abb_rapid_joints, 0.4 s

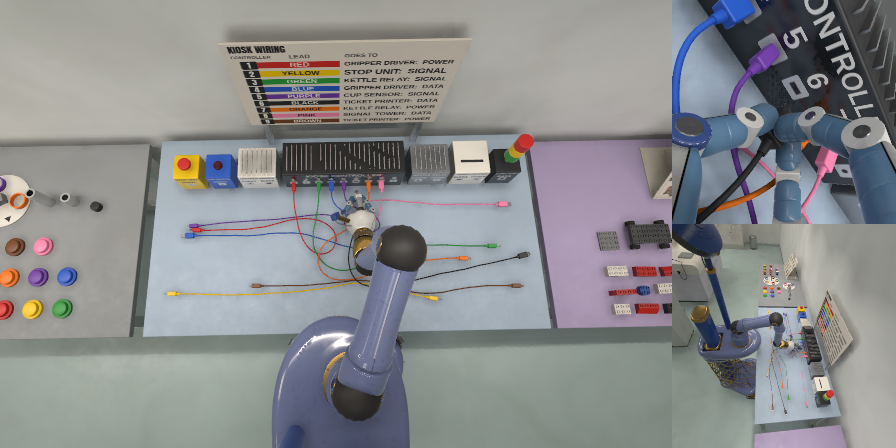R joints 19 53 10 130 -13 -64 54, 591 -31 68, 89 7 -45, 28 -87 41, 5, tips 0 -13 144, 2 0 139, -12 11 145. Torso joints 589. Base. Camera 189 39 1264, 26 0 -97, -3 -100 0
MoveAbsJ [18.8,53.0,9.9,130.1,-12.8,-63.6,53.5], vmax, fine, tool0;
g_MoveTo 5.0;
Set_thumb [0.0,-13.0,144.5];
Set_index [2.0,0.5,139.0];
Set_middle [-12.4,10.9,145.4];
Set_torso [589.1];
Set_base [0.0,0.0,0.0];

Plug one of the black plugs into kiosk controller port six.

MoveAbsJ [17.2,55.4,10.4,125.3,-9.0,-61.3,53.0], vmax, fine, tool0;
g_MoveTo 0.0;
Set_thumb [0.0,1.5,137.0];
Set_index [-4.6,-3.0,134.4];
Set_middle [6.6,-3.6,132.4];
Set_base [0.2,0.0,0.0];
